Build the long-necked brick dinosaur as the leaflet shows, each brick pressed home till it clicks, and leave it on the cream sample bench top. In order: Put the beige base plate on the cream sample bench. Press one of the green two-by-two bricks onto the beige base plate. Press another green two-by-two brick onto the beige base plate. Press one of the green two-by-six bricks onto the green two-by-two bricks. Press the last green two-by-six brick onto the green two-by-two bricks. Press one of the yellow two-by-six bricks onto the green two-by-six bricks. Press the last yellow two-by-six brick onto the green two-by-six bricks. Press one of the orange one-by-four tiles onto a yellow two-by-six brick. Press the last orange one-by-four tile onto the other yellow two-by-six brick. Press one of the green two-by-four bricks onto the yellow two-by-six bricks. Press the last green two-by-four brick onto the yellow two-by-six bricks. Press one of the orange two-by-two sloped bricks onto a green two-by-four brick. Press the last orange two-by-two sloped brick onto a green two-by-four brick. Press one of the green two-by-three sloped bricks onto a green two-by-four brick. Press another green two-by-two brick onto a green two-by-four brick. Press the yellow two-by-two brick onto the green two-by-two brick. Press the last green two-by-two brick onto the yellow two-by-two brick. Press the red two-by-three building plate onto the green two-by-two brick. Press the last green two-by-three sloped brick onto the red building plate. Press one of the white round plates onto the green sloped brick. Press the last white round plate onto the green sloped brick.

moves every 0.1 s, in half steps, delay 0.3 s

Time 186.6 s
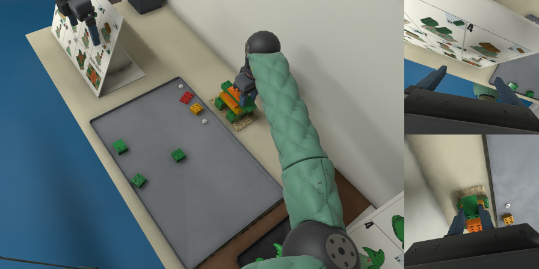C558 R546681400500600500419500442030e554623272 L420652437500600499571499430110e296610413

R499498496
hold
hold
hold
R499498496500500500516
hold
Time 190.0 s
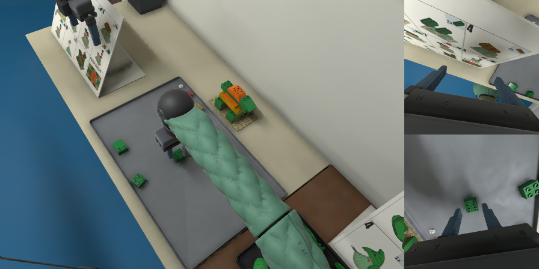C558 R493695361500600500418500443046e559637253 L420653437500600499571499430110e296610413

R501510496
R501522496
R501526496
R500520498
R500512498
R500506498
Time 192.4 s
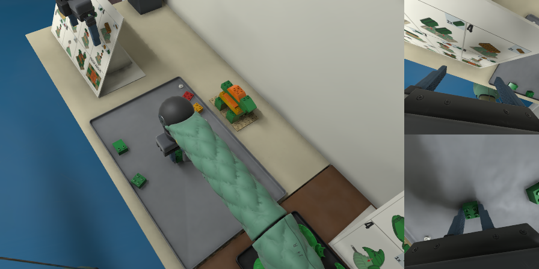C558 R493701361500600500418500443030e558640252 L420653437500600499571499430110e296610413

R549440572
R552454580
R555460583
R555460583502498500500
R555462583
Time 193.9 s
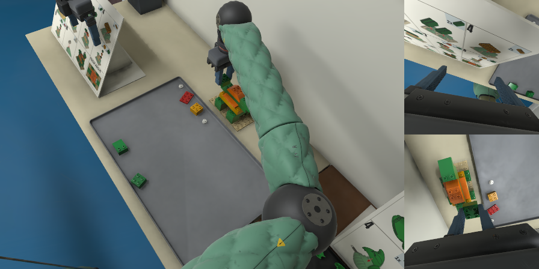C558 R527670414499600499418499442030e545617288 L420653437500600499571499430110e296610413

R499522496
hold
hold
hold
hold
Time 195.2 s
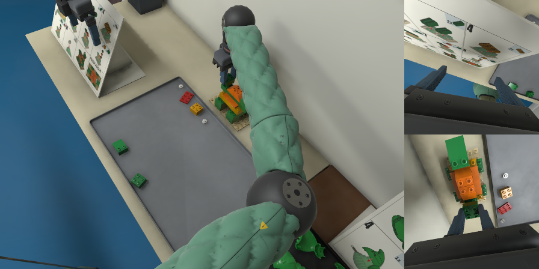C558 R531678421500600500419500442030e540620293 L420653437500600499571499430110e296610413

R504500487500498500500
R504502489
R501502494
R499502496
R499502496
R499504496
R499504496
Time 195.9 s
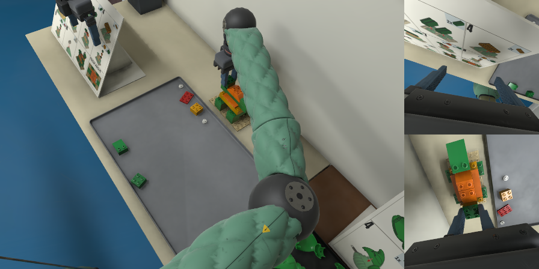C558 R532679419500600500419500441030e541620292 L420653437500600499571499430110e296610413

R499508496
R499514496
R499514496
R499512496
R499512496
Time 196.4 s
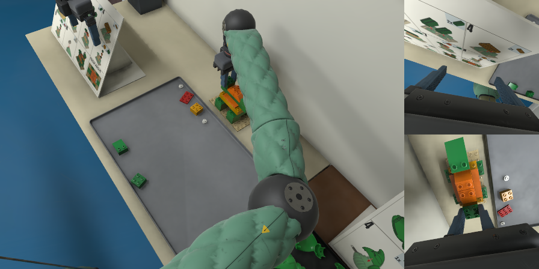C558 R532680419500600500419500441030e541621291 L420652437500600499571499430110e296610413

hold
R499506496
R499500496
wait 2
R499498496
hold
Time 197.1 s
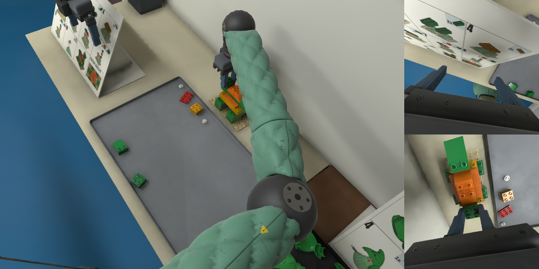C558 R532681419500600500419500441030e541621292 L420653437500600499571499430110e296610413

R499498496500500500515
R499498496500500500512
hold
hold
hold
hold
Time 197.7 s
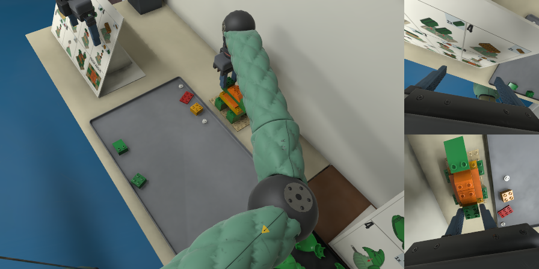C558 R532681419500600500419500441045e541621291 L420653437500600499571499430110e296610413

hold
R500474498
R497450496
R479440488500496500500
R459452475500492500500
R438488465500490500500
R431520460500490500500
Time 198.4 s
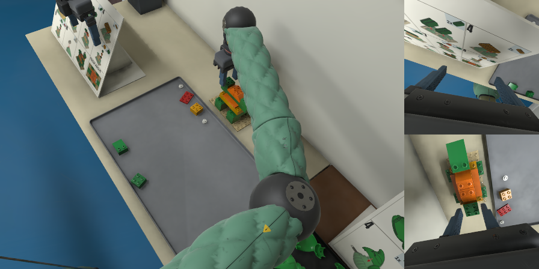C558 R532677419500600500419500441042e542619291 L420653437500600499571499430110e296610413

R427544459500490500500
R434546462500490502500
R440558465500490502500
R452566473500492500500
R470564483498492500500
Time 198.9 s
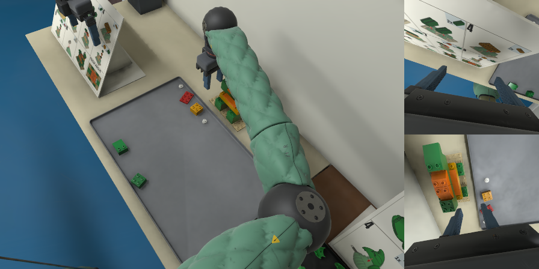C558 R517676412500600500424500435042e545620287 L420653437500600499571499430110e296610413

R486552491
R495536495500496502500
R499520496
hold
hold
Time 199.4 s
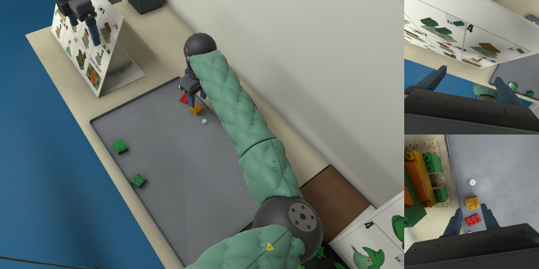C558 R506692406500600499429499430042e544629285 L420653437500600499571499430110e296610413

hold
hold
R499510496
R499522496500502500500
R501526496e482526512
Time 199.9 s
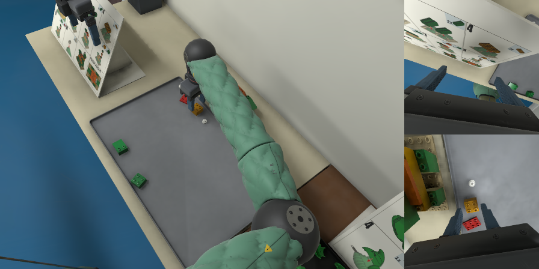C558 R506695406499600500430499429042e544630284 L420653437500600499571499430110e296610413

R502520498
R500512498
R500506498
hold
hold
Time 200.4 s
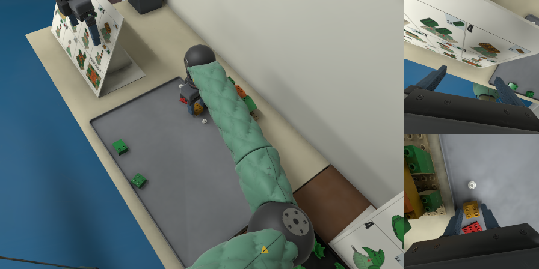C558 R506700406499600500429499430042e543634284 L420653437500600499571499430110e296610413

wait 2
R500496498500500500460
R500496498500500500460
R499496496500500500460
R499496496500500500490
R500496498502500500490
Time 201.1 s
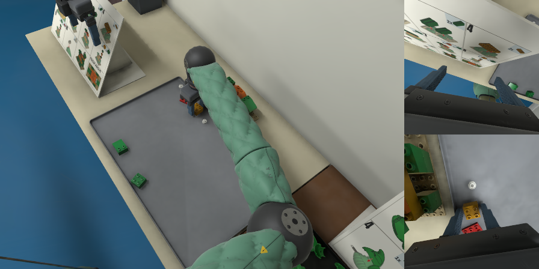C558 R506701406499600500429499429032e543634284 L420653437500600499571499430110e296610413

R500496498502500500490
hold
hold
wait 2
R500474498500502500500
R502448500500504500500
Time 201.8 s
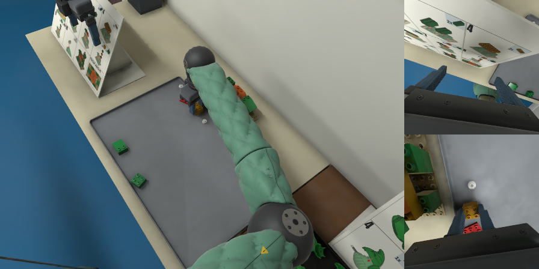C558 R506701406499600500429500429030e543634284 L420653437500600499571499430110e296610413

R513424504500506500500
R524414510500508500500
R542416518500508500500
R554424526500508500500
R565432532500508500500
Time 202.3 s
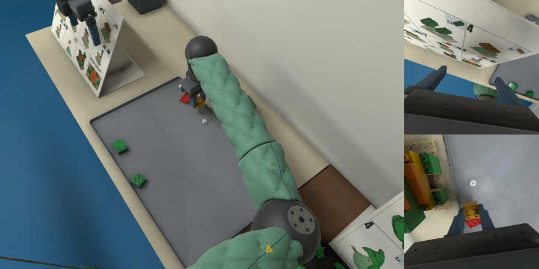C558 R508690407499600500427500432030e544630284 L420653437500600499571499430110e296610413

R568436534500508498500
R570442533500508498500
R565450532500510500500
R549486521502508500500
R526520509502506500500
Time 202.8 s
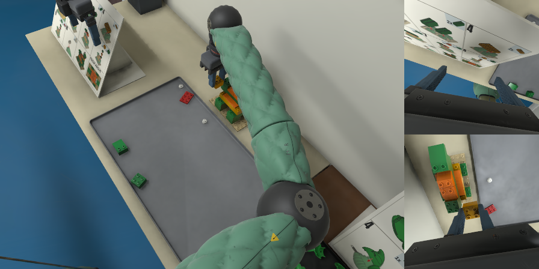C558 R523673415500600500422499437030e544619288 L420653437500600499571499430110e296610413

R511532502
R502518500
hold
hold
hold
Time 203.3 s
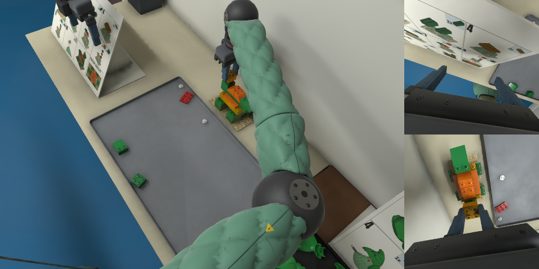C558 R532673419499600500419499441030e542617291 L420653437500600499571499430110e296610413

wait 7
R499500496
R499504496
R499504496500498500500
R501502496
R500502498
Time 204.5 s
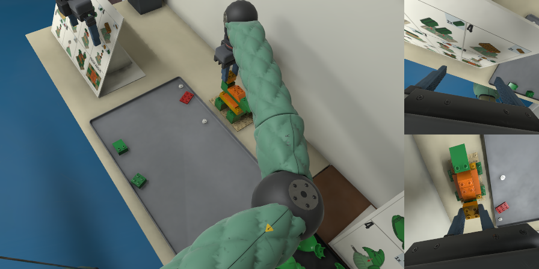C558 R532674419499600500419500441030e542617291 L420653437500600499571499430110e296610413

R500504498
R499508496
R499512496
R499514496
R499514496
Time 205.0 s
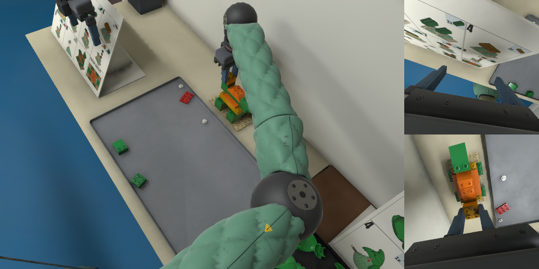C558 R532676419500600500420500441030e542618292 L420653437500600499571499430110e296610413

hold
hold
R499506496
R499500496
R499498496
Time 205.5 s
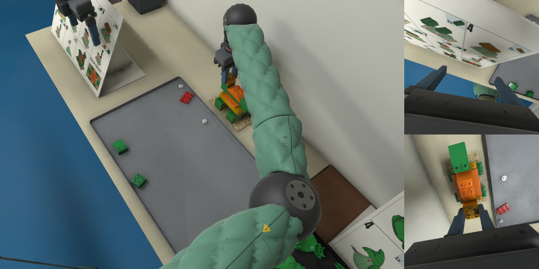C558 R532676419500600500420500441030e541618292 L420653437500600499571499430110e296610413

hold
hold
R499498496500500500515
R499498496500500500510
hold
hold
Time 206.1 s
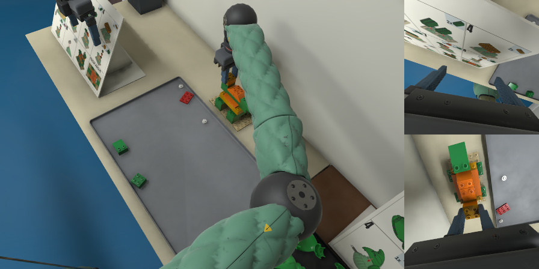C558 R532676419499600500419499441030e542618292 L420653437500600499571499430110e296610413

hold
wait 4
R499474496
R499448494500504500500
R489422484502516500500
R473420467500526500500
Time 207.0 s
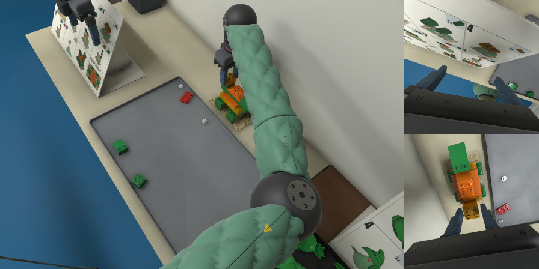C558 R532676419499600500419499441040e542618291 L420653437500600499571499430110e296610413

R454452444500532500500e518506476
R439492426500534500500
R435522417500532500500
R433528415498532500500
R432530413498534502500
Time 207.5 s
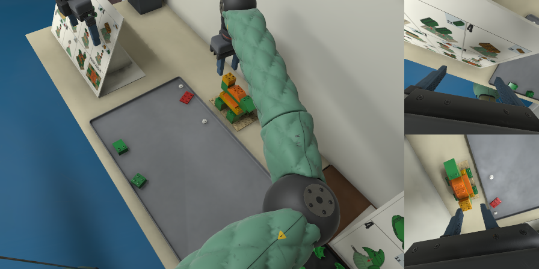C558 R527662413500600500411500454040e546613287 L420653437500600499571499430110e296610413

R435530417498534502500
R435530415500532502500
R431532416498532500500
R433532415498534500500
R431530418498534500500
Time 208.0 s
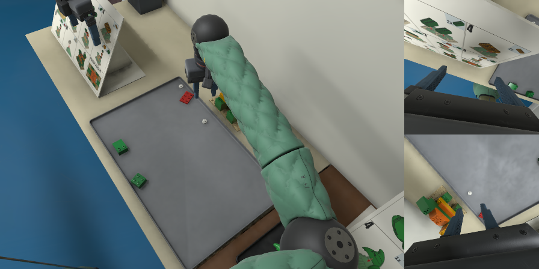C558 R510668393500600501402500482040e554622273 L420653437500600499571499430110e296610413

R433530417500532502500
R431530416500532502500
R435530417500532500500
R433530415498534500500
R433528417498534500500
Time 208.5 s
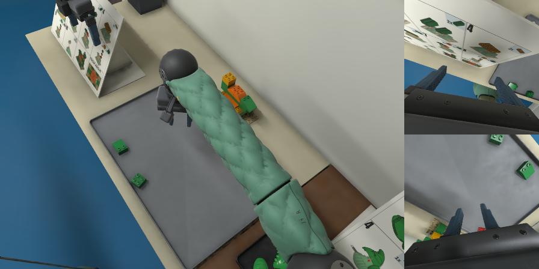C558 R493677372500600501401500511040e557632263 L420653437500600499571499430110e296610413

R433530415498534502500
R435530417500532500500
R438532420500530500500
R454534440500526500500
R472536463498520502500
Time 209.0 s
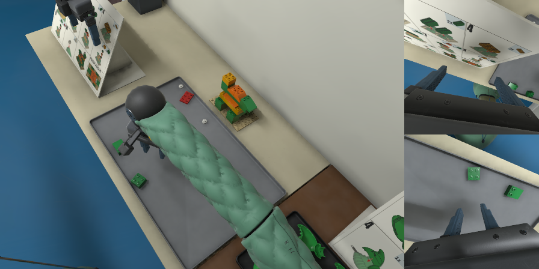C558 R476685351500600500408500540040e556642255 L420653437500600499571499430110e296610413

R489530484
R497520494
hold
hold
hold
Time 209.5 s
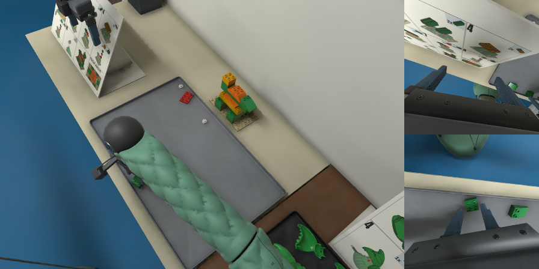C558 R466694338499600500418499557040e554652250 L420653437500600499571499430110e296610413

hold
R500498498502500500503
hold
hold
R502496498500500500495
hold
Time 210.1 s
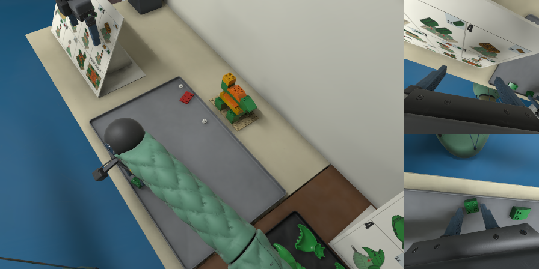C558 R466695338499600500418499557040e554653250 L420653437500600499571499430110e296610413

R500498498
hold
hold
hold
R500510498500502500500
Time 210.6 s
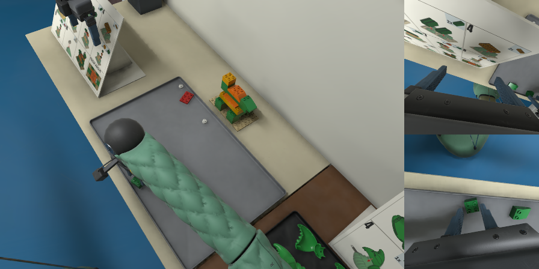C558 R466695338500600501418499557038e554653250 L420653437500600499571499430110e296610413

R500520498
R500526498
R500520498
R500516498
R500508498
hold
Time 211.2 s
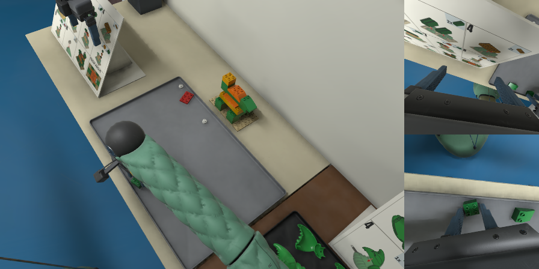C558 R466698338499600500418499558038e553654249 L420653437500600499571499430110e296610413

hold
hold
R500496498500500500462
hold
hold
hold
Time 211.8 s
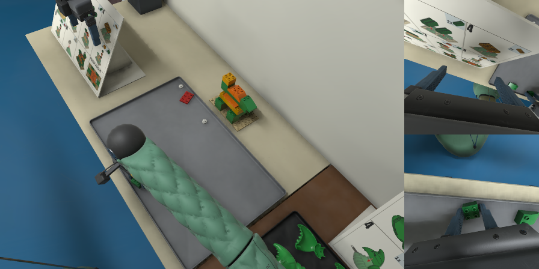C558 R466701339500600500418499558038e553656248 L420653437500600499571499430110e296610413

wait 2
R502474498
R505452503500502500500
R523438526500506500500
R542438551500508500500
R559446572500510500500
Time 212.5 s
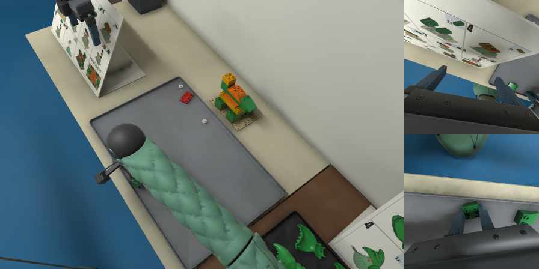C558 R466700339499600500418499558030e553655249 L420653437500600499571499430110e296610413

R566460579500510500500
R571466584502510500500
R573466584502510498500
R573466584502508498500
R571466584502508500500
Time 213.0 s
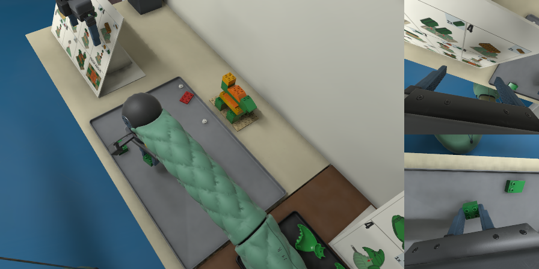C558 R477686352499600500422500563030e555647255 L420653437500600499571499430110e296610413

R571470584502510500500
R571468584502510500500
R569466582502510500500
R573464582502510500500
R571466582500510498500
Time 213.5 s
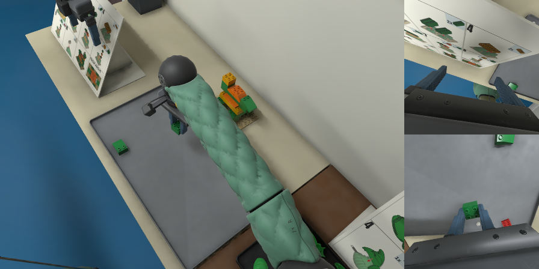C558 R495679374499600500428500569030e554639264 L420653437500600499571499430110e296610413

R571466584502510498500
R569468584502510498500
R571470584502510500500
R571470584502510500500
R569470580502508498500
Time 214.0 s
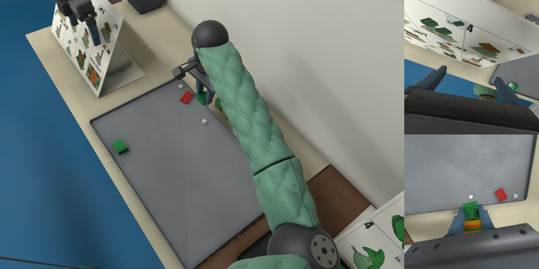C558 R513671396499600500434500575030e550630276 L420653437500600499571499430110e296610413

R550490559502506498500
R529512533502506498500
R512522510
R504516501
hold
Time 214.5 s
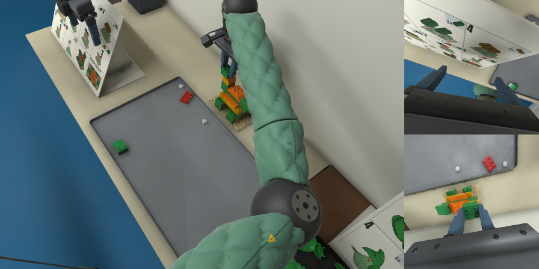C558 R530665417499600500440500580030e542621291 L420653437500600499571499430110e296610413

hold
hold
hold
hold
hold
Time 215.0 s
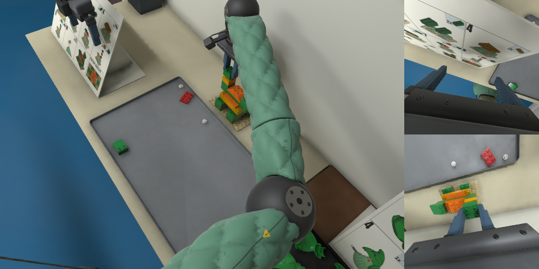C558 R532669418500600500441500581030e540622292 L420653437500600499571499430110e296610413

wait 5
R500500498
R502504498
R502506498
R502504498
R499502496
R499504496
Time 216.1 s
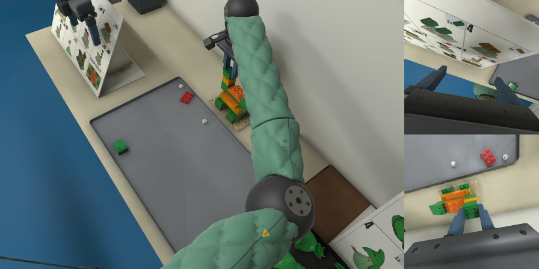C558 R532670419500600500441500581030e540623292 L420653437500600499571499430110e296610413

R499508496
R499514496
R499516496
R500516498
hold
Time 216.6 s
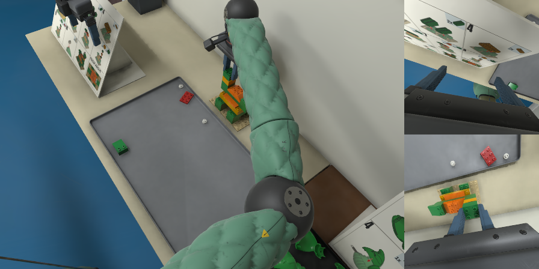C558 R532671419500600500441500581030e540623292 L420652437500600499571499430110e296610413

hold
R499506496
R499502496
R499500496
hold
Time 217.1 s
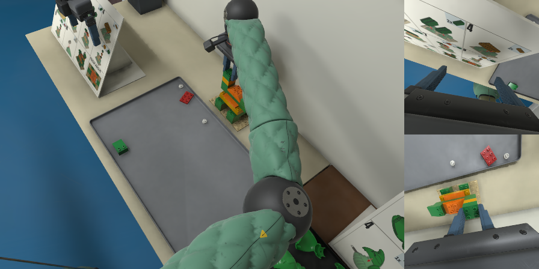C558 R532672419500600500441500581030e540623292 L420652437500600499571499430110e296610413

hold
R499500496500500500516
hold
hold
hold
